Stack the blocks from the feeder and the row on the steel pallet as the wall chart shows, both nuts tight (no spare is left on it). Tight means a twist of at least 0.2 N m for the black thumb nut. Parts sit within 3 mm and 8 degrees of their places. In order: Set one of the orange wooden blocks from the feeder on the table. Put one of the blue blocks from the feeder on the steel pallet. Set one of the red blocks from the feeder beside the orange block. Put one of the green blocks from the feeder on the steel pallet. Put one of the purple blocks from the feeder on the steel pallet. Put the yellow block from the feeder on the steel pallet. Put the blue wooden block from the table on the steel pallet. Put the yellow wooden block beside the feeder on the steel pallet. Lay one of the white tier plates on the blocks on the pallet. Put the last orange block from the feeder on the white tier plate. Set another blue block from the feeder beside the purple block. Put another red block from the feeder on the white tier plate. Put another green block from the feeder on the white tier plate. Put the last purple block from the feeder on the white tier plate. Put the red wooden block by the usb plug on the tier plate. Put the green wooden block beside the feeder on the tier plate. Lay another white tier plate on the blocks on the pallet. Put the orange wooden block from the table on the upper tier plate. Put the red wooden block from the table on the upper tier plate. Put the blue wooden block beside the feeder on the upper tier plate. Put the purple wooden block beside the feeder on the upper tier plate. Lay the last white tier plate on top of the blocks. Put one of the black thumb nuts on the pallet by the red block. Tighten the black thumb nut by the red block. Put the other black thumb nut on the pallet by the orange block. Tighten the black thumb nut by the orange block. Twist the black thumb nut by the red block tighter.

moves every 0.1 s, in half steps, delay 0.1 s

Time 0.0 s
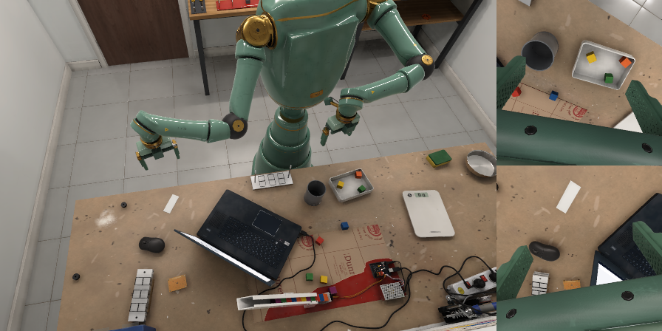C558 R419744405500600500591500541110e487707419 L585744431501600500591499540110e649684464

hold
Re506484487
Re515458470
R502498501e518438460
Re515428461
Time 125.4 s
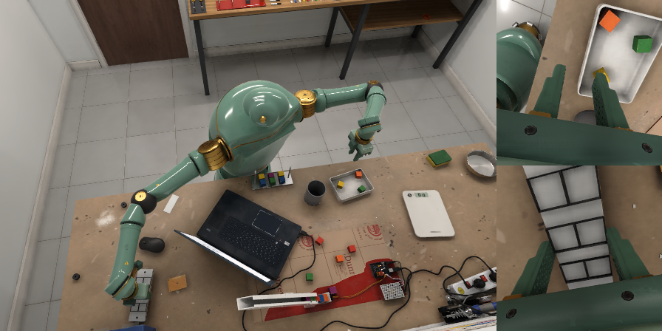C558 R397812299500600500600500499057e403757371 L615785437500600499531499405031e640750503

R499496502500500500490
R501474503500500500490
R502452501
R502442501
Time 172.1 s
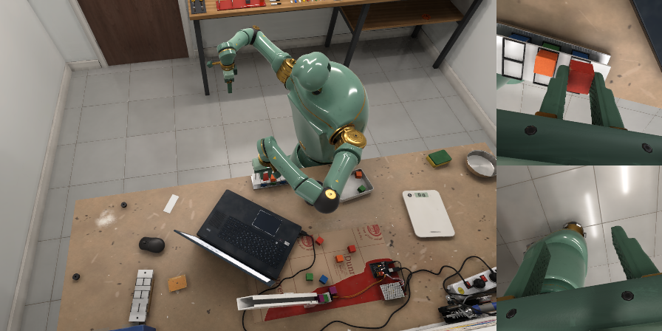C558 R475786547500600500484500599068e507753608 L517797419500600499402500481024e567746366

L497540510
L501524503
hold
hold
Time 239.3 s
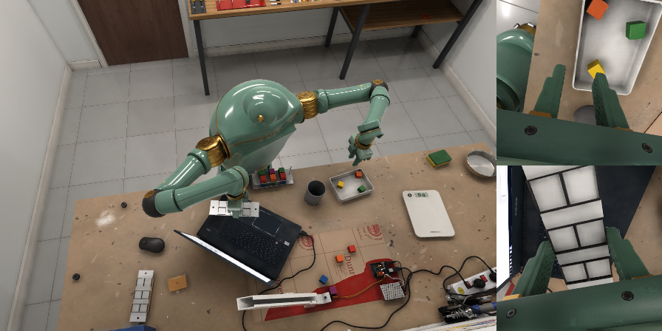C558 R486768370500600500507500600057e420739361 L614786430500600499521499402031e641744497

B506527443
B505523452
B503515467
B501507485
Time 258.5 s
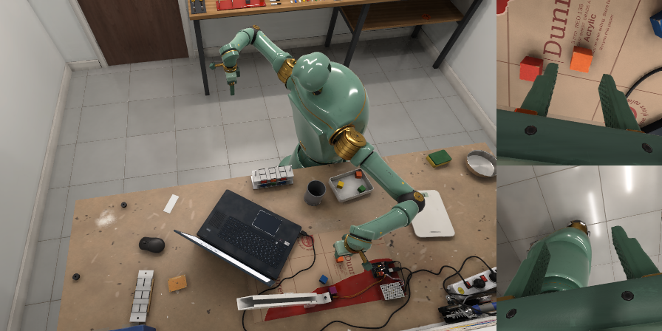C558 R477786545500600499484501599068e508752607 L591805334499600500401499484046e652764372

R497500505
hold
hold
L500518500
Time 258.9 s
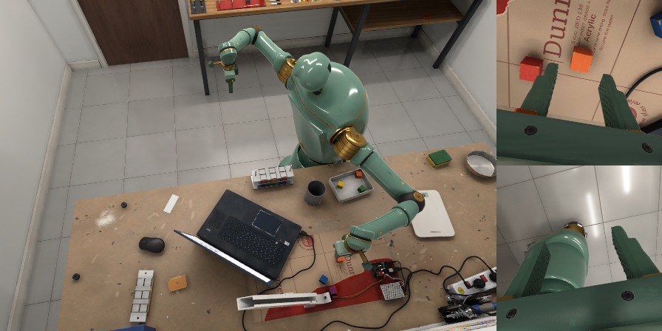C558 R476786548500600500484500599068e509753608 L591805334499600500401499484046e652764372

L500536500
L500548500
L500548500
L500540500500498500500e500516504
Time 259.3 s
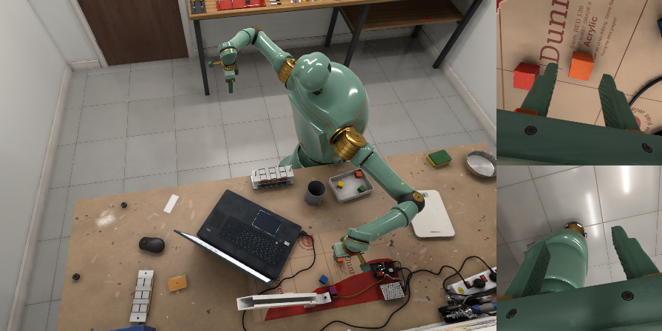C558 R476786548500600500484500599068e509753608 L591812334499600500401499484046e652765373

L500526500e499514502
L500512500e500502500
hold
hold
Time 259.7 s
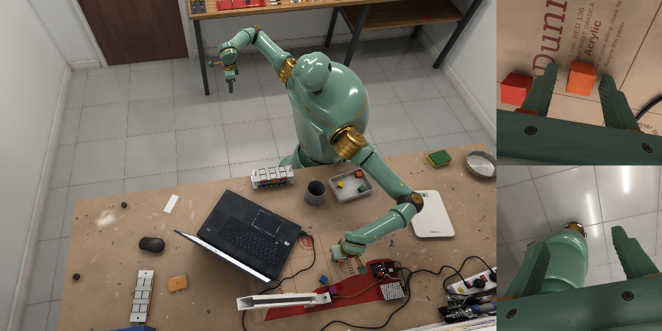C558 R476786548500600500484500599068e509753608 L591818334499600500401499483046e652767373

L502498501500500500460
L502500501500500500460
L500500500500500500469
hold
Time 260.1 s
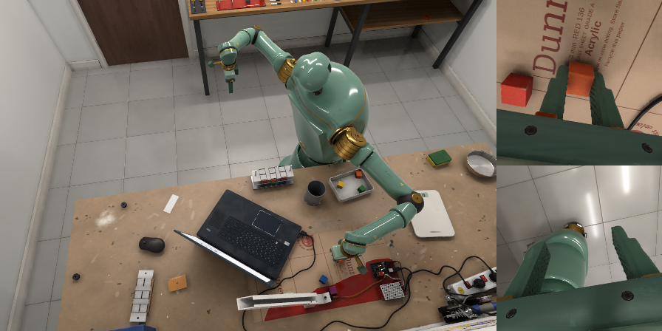C558 R476786548500600500484500599068e509753608 L591818334499600500401499483024e652767373

L500496500
L500484500
L500468500
L500454500
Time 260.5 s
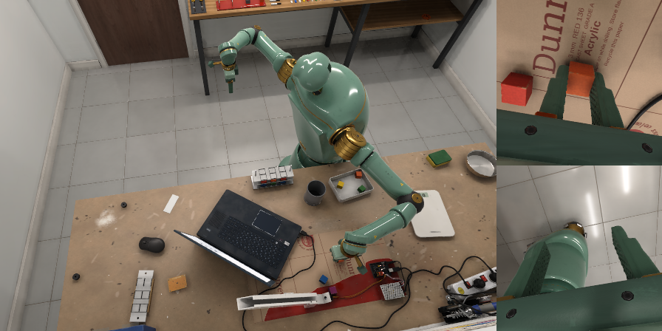C558 R476786548500600500484500599068e509753608 L591817334499600500401499483024e652767373

L501448498
L501454498
L502462501
L501478503
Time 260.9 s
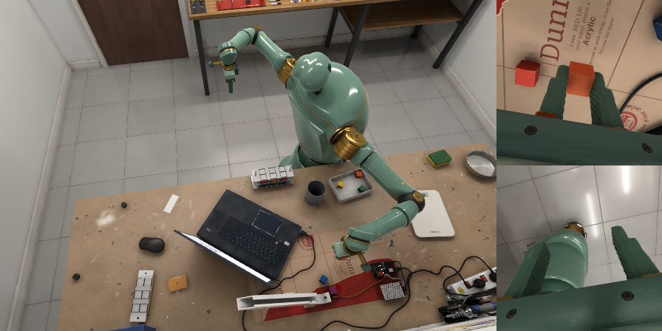C558 R476786548500600500484500599068e509753608 L591807334499600500401499483024e652764372

hold
hold
hold
hold
L492476512e496502496
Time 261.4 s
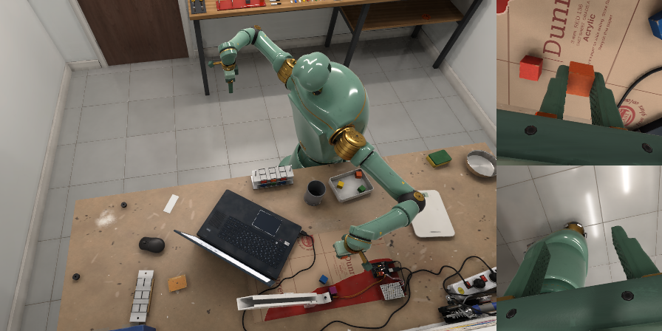C558 R476786548500600500484500599068e509753608 L591804334499600500401499483024e651763372

L482454527
L469448554
L458458580
L451468594500502500500
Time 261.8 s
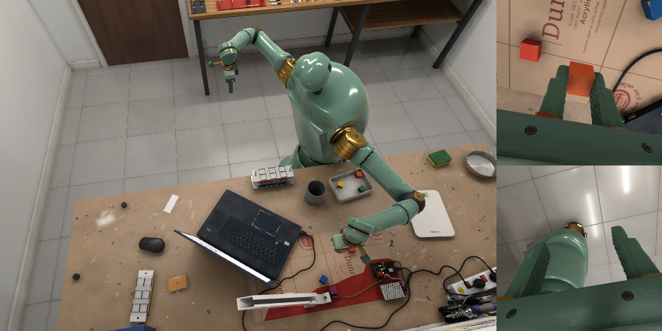C558 R476786548500600500484500599068e509753608 L587797340499600500401499483024e650762371

L446476600
L443482601e461486474
L441486600e449490468
L441486600
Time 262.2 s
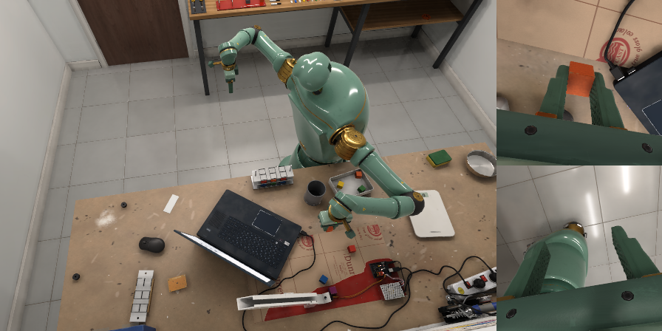C558 R476786548500600500484500599068e509753608 L576792360499600499401499484024e645757367

L443486601
L444488604
L444490604
L447488603
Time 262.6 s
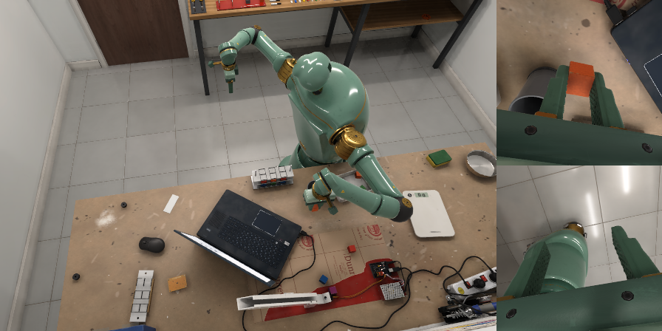C558 R476786548500600500484500599068e509752608 L564789381499600499401499484024e630754360

L447488603
L446490605502502501500e369464493
L444494604e365460507
L442502603
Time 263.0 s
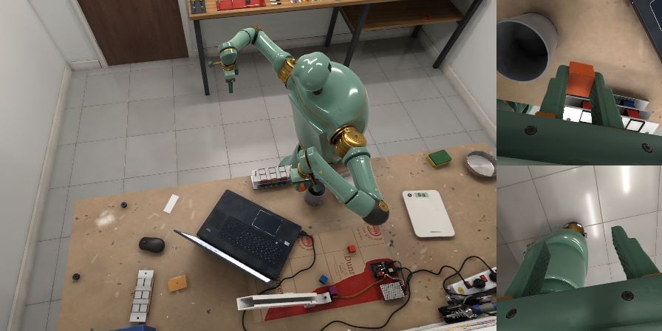C558 R476786548500600500484500599068e509753608 L552787402499600499401499484024e604747355

L447512599502500501500
L458530580
L471544555
L486548529
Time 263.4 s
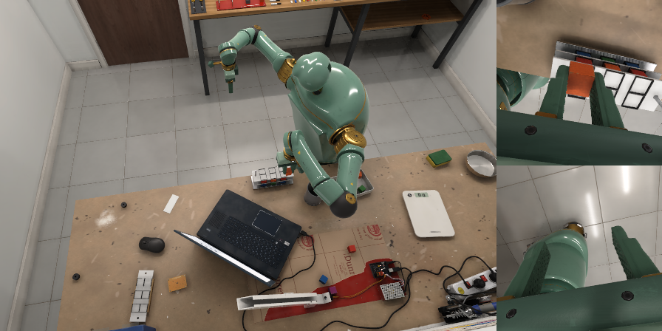C558 R476786548500600500484500599068e509752608 L541790422500600498401500485024e578742361

L495542511
L501524503
L502508501
hold
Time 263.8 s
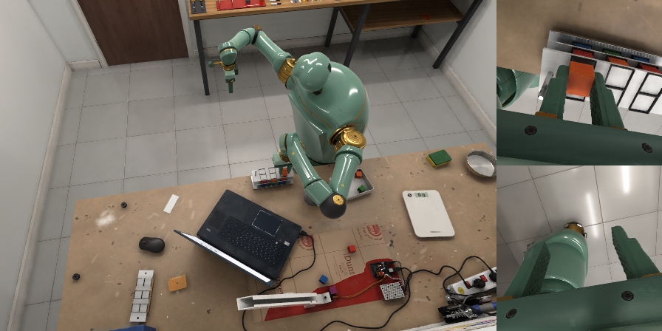C558 R476786548500600500484500599068e509753608 L539798425499600499401499485024e573748362

hold
L498502499500502500500
L496506498
L496508498
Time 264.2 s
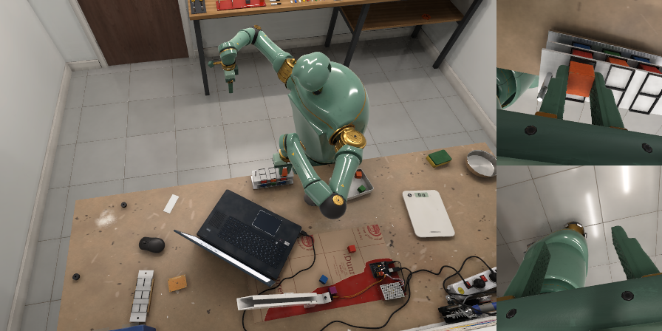C558 R476786548500600500484500599068e509753608 L539799425499600499401499485024e572748362

L500508500
L502508501
L500508500
hold
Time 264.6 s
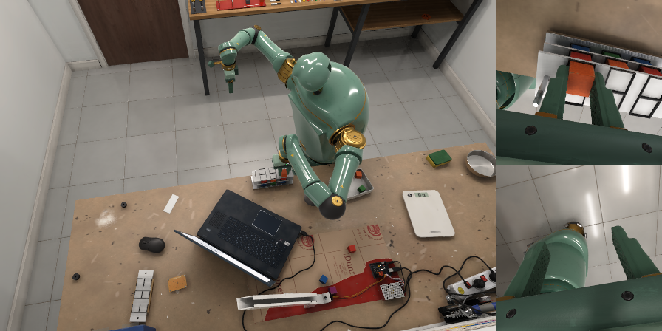C558 R476786548500600500484500599068e509753608 L539800425499600499401499485024e572750362

hold
L500502500500500500515
L500502500500500500507
L502496501
